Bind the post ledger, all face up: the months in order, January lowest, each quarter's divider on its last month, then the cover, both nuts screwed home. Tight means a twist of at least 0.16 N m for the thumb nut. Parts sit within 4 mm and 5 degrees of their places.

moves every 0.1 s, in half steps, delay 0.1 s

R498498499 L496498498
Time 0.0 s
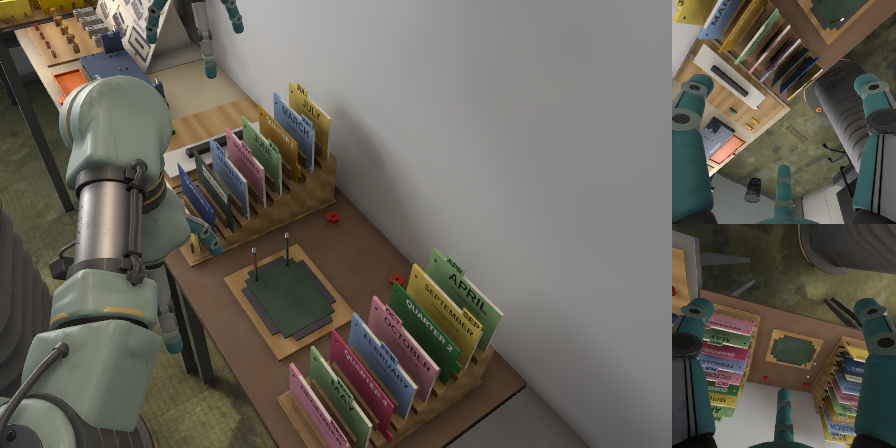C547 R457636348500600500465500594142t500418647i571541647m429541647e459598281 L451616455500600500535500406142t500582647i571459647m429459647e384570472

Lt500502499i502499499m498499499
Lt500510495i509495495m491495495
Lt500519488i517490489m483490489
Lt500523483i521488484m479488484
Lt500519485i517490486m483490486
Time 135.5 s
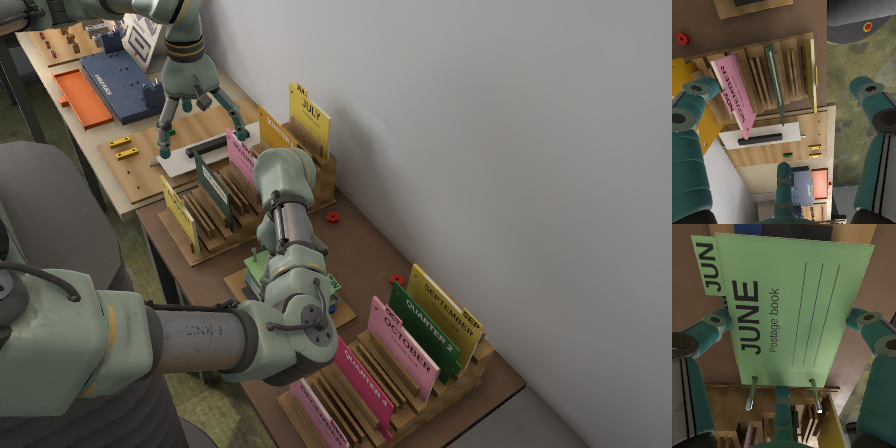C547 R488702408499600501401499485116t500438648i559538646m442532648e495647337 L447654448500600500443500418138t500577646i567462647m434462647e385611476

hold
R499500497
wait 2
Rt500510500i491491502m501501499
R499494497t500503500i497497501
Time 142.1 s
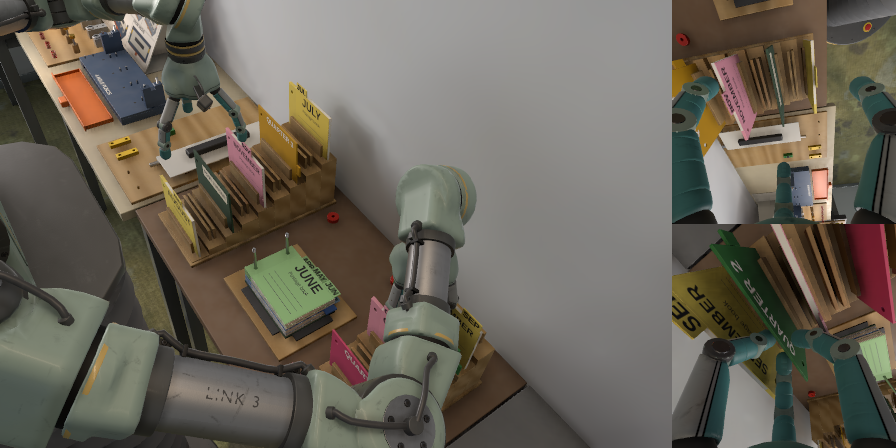C547 R541673372507600505409504541018t500483647i515508647m486508647e518625301 L447654447500600500443500418138t500577646i567462647m434461647e385611476

Rt500505500i496498500m505497500 L502496496
Rt500505500i495497500m505497500 L502496496
Rt500505500i495497500m505497500 L503498495
Rt500505500i499500500m506497500
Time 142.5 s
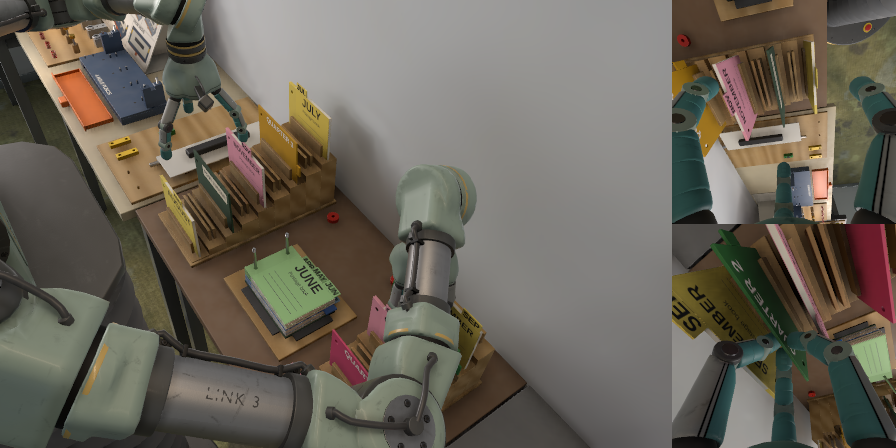C547 R541673372507600505409504541007t500489647i511506647m491505647e518625301 L448654447500600500443500418138t500577646i567462647m434461647e386610476

Rt500509495i487493492m513493492 L503498495
Rt500518488i476486481m524487481
R498494499t500524482i467481470m531483470 L502496496
R498486499i469482472m529485472 L500496496
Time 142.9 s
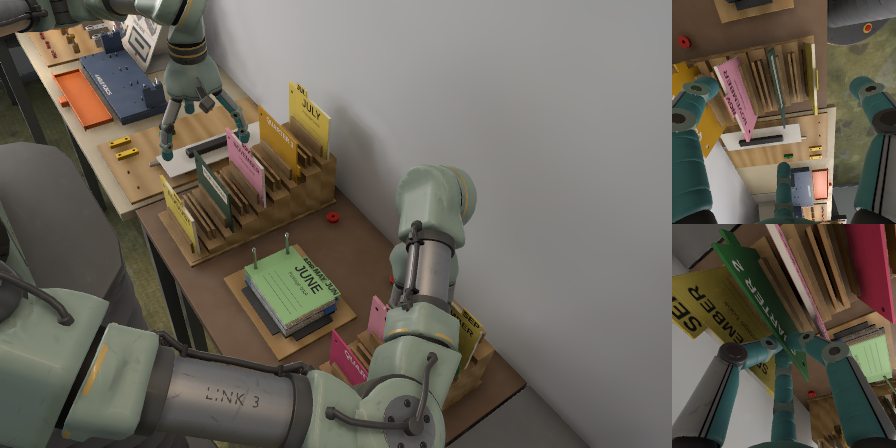C547 R541673372507600505409504541000t500493646i509505647m494502647e518625301 L448654446500600500443500418138t500577646i567462647m434461647e386610476

R497462501t500523484i469482474m530484473 L501496494
R496436503 L504496493502502496500
R488400514 L510494485503508490500
R478374527500502500500 L520492474503516481500
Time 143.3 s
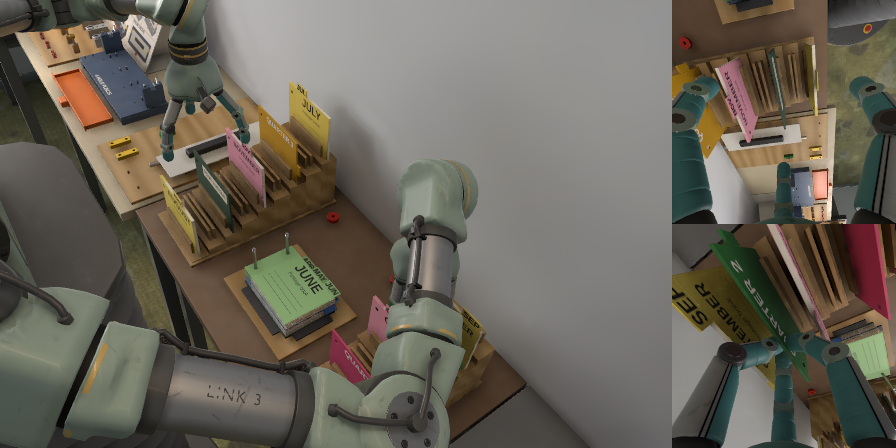C547 R541669372507600505409504541000t500494645i508505646m495502646e519623302 L449654446500600500443500418138t500577646i567462647m434461647e387610476

R462358546501504503500e526402551 L532488458504528469500e511546483
R447358561502510505500e521398566 L544484444507538459500e516562477
R434382570504520515500 L551482434508544453500e520576470
R425416574505534525500 L555482429510546449500e521586461
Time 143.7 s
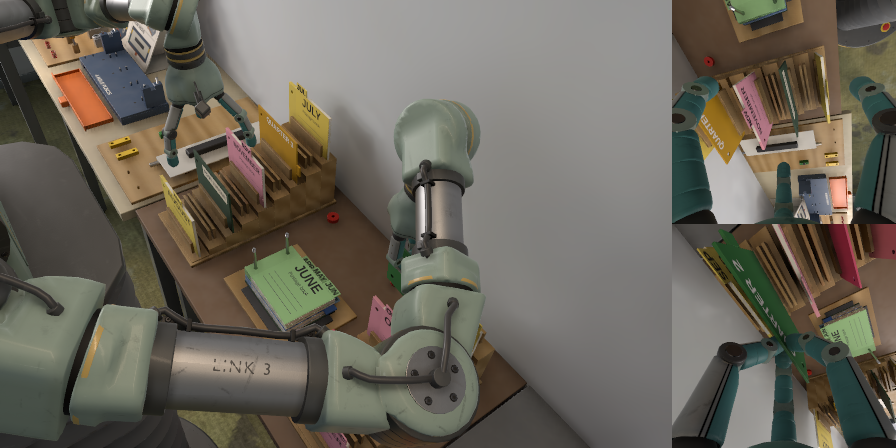C547 R537650378506600506410503543000t500494645i508505646m495502646e524609307 L453653441513599501434509425138t500577646i567462647m434461647e388615474

R423458569509548536500 L562480426511548447500
R424488563510560543500 L565480423511548445500
R433508549512566548500 L569480420510548445500
R446520536512568548500 L570482418509548446500e525618419
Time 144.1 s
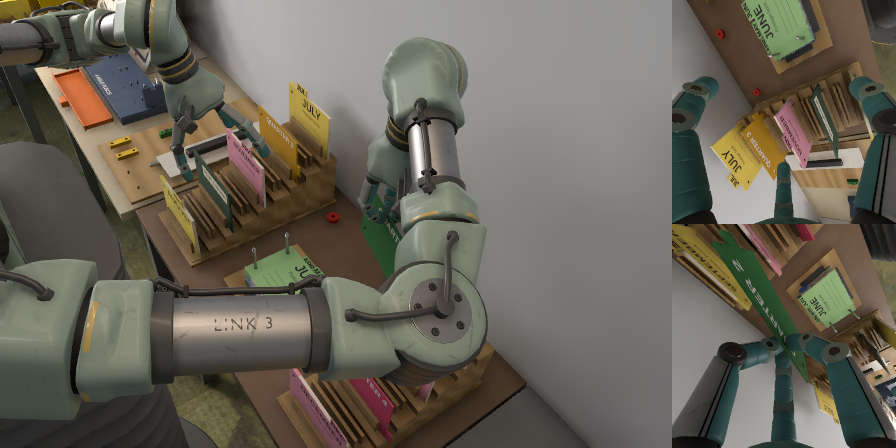C547 R527641388495600508419491557000t500494645i508505646m495502646e524601315 L462650432535594500424529441138t500577646i567462647m434461647e391628468

R455526527514570549500 L570482418509548446500e522622406
R461530521514570549500 L570482421511548447500e519622395
R464532518514570549500 L570488427510544449500e511614392
R466532514512566548500 L569496434509542451500e507602392
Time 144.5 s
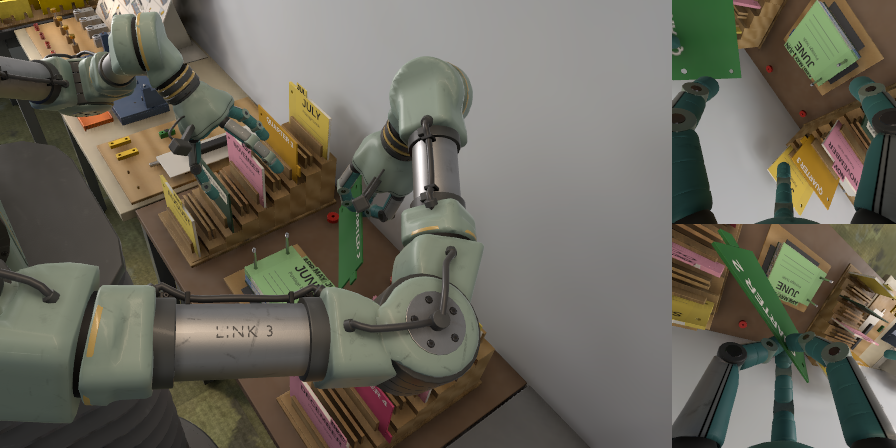C547 R517644395474594522453468582000t500494645i508505646m495502646e523606314 L475647418561578490424555466138t500577646i567462647m434461647e395645456

R470528512511558541500 L570510445508536457500e501590395
R475520510510546534500 L569524456507532463500
R481512506506530523500 L568534467506526470500
R488504505505518513500 L564540474506522474500
